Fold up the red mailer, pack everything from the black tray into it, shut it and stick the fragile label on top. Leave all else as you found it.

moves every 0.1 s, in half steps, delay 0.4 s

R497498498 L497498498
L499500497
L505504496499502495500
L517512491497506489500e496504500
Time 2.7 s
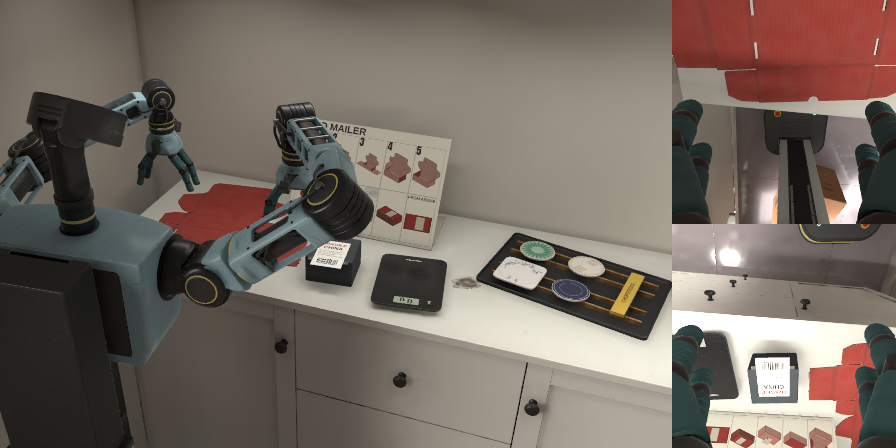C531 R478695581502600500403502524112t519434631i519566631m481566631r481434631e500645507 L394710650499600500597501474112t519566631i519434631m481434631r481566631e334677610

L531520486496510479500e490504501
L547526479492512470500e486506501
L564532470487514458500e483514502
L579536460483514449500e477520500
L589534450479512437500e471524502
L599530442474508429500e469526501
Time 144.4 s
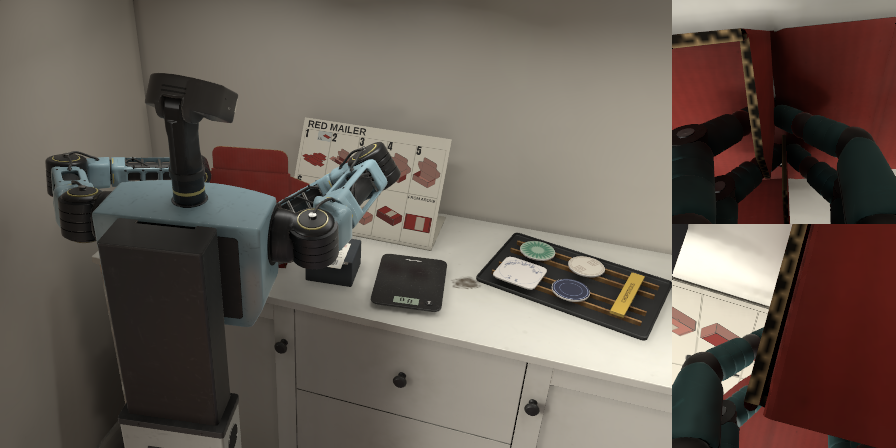C531 R469749659524550583404526512005t519491630i519512629m481505630r481494630e521678607 L414761661502600509403500526000t517498626i519485628m481494629r481507630e343695626

Rt500497500i500503500m500503500r500497500
Rt500495500i500505500m500505500r500495500
Rt500487501i500513501m500515500r500486500
Rt500489501i500514501m500515500
Ri500507501r500490500
Ri500499500
Ri500496500
R501498498501500503500
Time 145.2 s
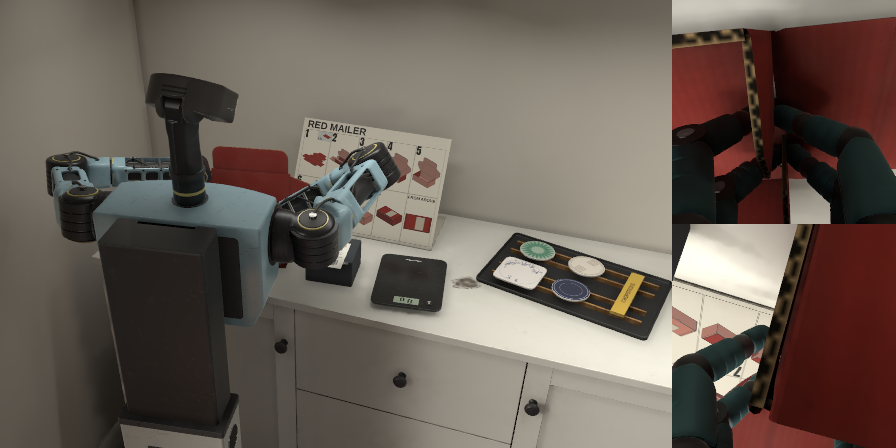C531 R469749659524550583404526512024t519482631i519522630m481515631r481484631e521678607 L415761661502600509403500526000t517498626i519485628m481495629r481507630e342695626

R499494497502502513500
R499490495502502524500e524496486
R498488492496502528500
R500488493486502524500
R500488496475504520500
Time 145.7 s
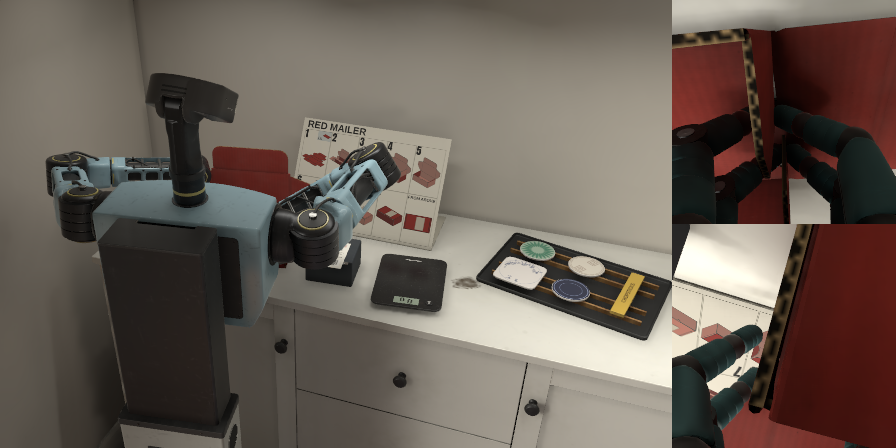C531 R469749659524550583404526512030t519477631i519523631m481523631r481477631e521678607 L415761661502600509403500526000t517498626i519485628m481495629r481507630e342695626

R502484497467504518500
R503484495461504519500
R503484495458502520500
R501482494458502520500
R501482494458502517500
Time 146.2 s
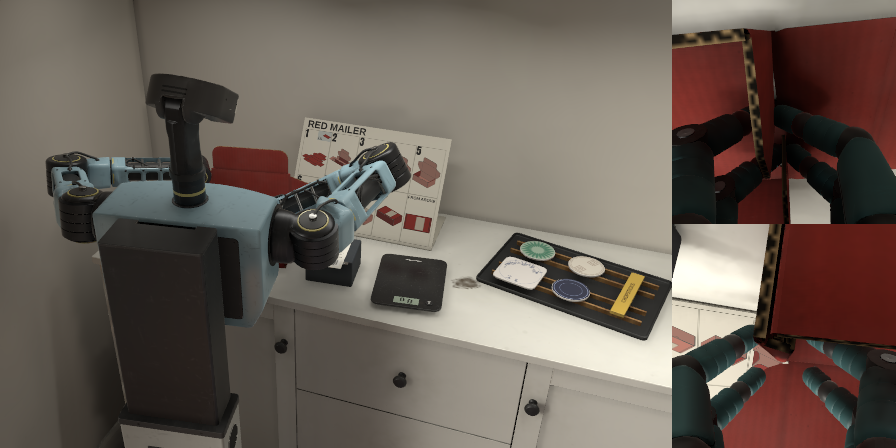C531 R468747658517560578402511513030t519477631i519523631m481523631r481477631e526676604 L415761661502600509403500526000t517498626i519485628m481495629r481507630e342695626

R497482494458502513500
R497484494456500509500
R496484491454500508500e493484500
R496484491455500506500 Le503496502
R496484491455500506500
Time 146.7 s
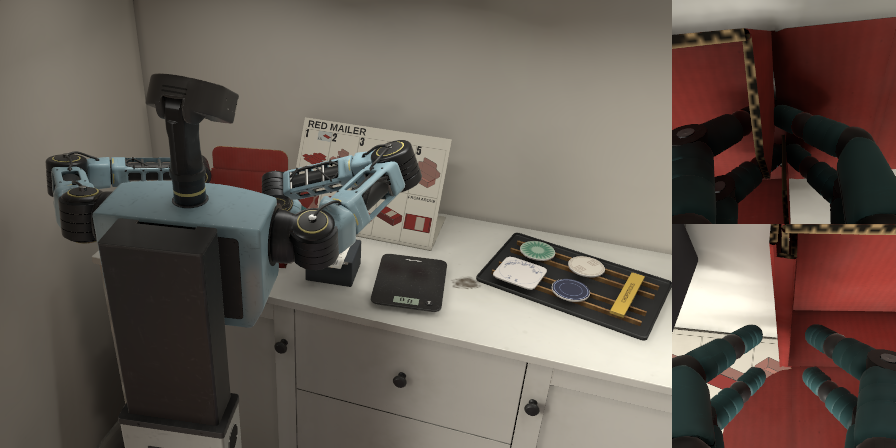C531 R469744656510581558401503514030t519477631i519523631m481523631r481477631e532672599 L415761661502600509403500526000t517498626i519485628m481495629r481507630e342695626

R491488492456500504500
R466490503458500505500
R438494515460500505500
R417506524462500506500
R413524523465500505500
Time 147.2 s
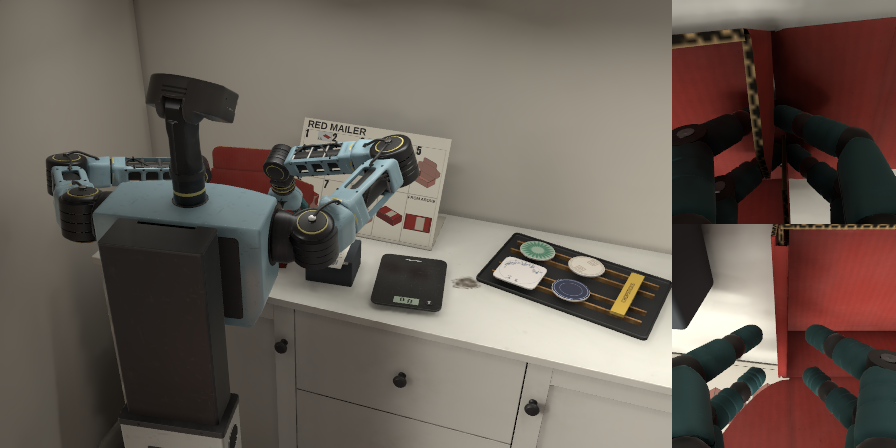C531 R468742654506595531401502513030t519477631i519523631m481523631r481477631e531669599 L415761661502600509403500526000t517498626i519485628m481495629r481507630e343695626

R428554516475500504500
R451580509e442548529
R476590502e465542517
R491586499
R498572499
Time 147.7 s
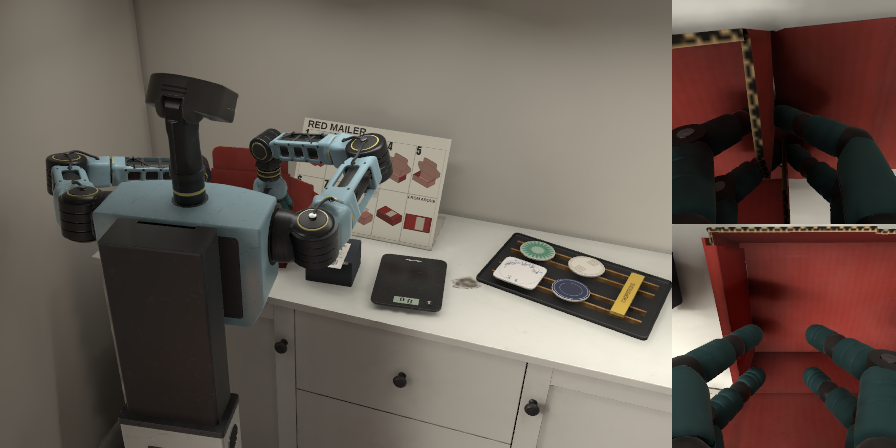C531 R455743656503600504401502513030t519477631i519523631m481523631r481477631e518673608 L414761661502600509403500526000t517498626i519485628m481494629r481507630e343695626

R501560498
R501548498
R501540498
R501530498i500500501m500501501
R501530498
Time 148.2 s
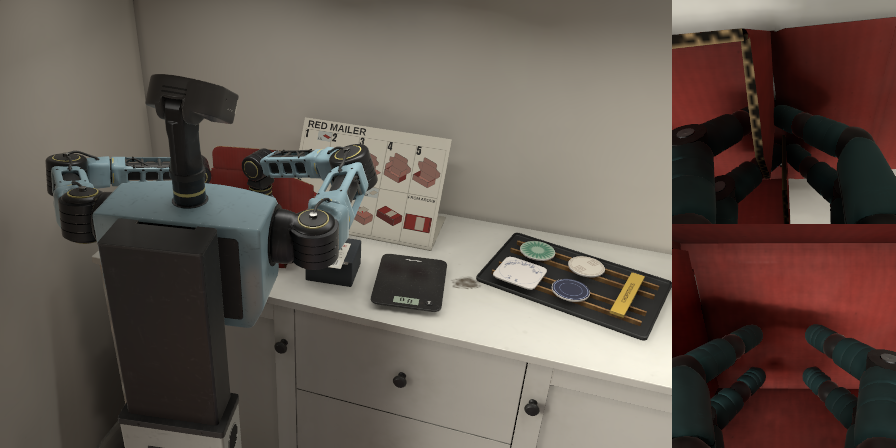C531 R451758657502600500401502513030t519477631i519523631m481523631r481477631e509681612 L414761661502600509403500526000t517498626i519485628m481495629r481507630e342695626

Rt500503499i500495499m500495499r500506499
Rt500507499i500490498m500490498r500511498
Rt500508498i500489497m500489497r500513497
Rt500509498i500487497m500488497r500515496
Rt500506499i500491498m500494498r500512497
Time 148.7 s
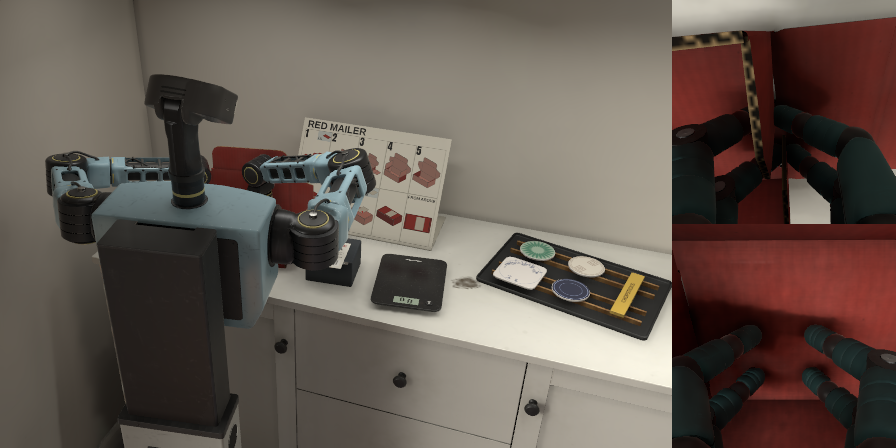C531 R450761657502600501401502513030t519477630i519522630m481522630r481477630e509683612 L414761661502600509403500525000t517498626i519485628m481494629r481507630e343695627

Rt500503501i500498501m500500501r500507500
Rt500500502i500504502m500505502r500499502
Rt500499502i500506502m500507502r500495502
Rt500499502i500508503m500509503r500493502
Rt500498502i500508503m500509503r500493502 Lt501499500i500515494m500526483r500472483
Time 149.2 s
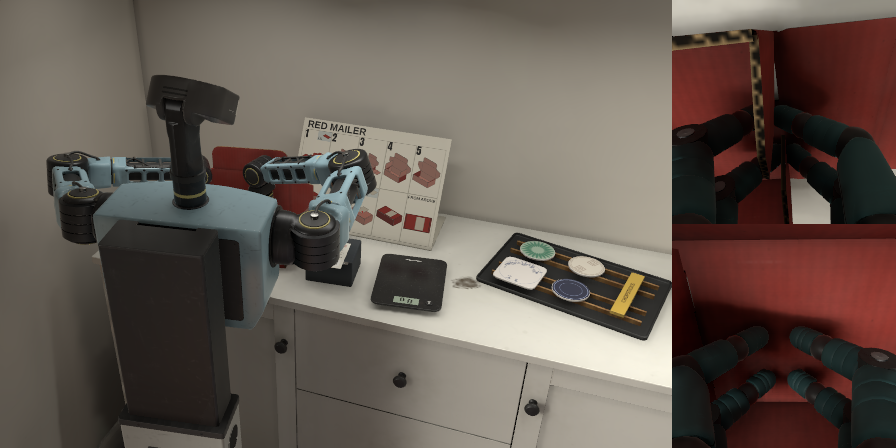C531 R451762657503600500401503513014t519482628i519512627m481510627r481487627e508684612 L415761660502600509403499525000t517498626i519485628m481495629r481507630e343695627

Ri500508503m500509503r500492502 L498500499t501500500i500507498m500513494r500487494
Rt500498502i500509503m500509503 L497498501t500500499i500499500m500499500r500501500
Rr500493502 L497496501t499501499i500496500m500497500r500502500
Rm500509503 L497494501t499503499i500495500m500496499r500504499
L499478502500498500500t500515503i500488501m500488500r500511500
